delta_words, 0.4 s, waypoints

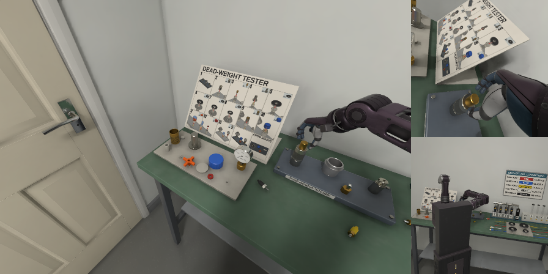R 334 376 433, -2 100 2, -18 -2 98, 38, tips 13 14 104, 20 64 105, 6 65 105, -8 34 55, -18 33 49. Base. Head -7 40. Camera 506, 0 64 77, 100 0 0

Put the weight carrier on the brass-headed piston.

R left 44 up 36 away 14 ccw 2 open 8t500496500i500504500m499504500r500500500l501500501 B500500500
